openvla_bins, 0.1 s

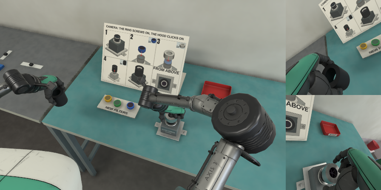R 116 84 880, 6 64 77, 91 -35 23, 43, tips 15 7 124, 15 87 126, 7 43 74, -10 40 66, -21 39 59. L -351 6 892, 6 64 76, -18 76 -62, 49, tips 15 -14 124, 23 -79 126, 6 -77 126, -10 -43 56, -22 -42 51. Camera 1636, -6 -64 -77

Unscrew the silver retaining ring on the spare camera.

128 128 128 128 128 128 98 128 128 128 128 128 128 128 128 128 128 128 128 128 128 128 128 128 128 128 128 128 91 128 128 128 128 128 128 128 128 128 128 128 128 128 128 128
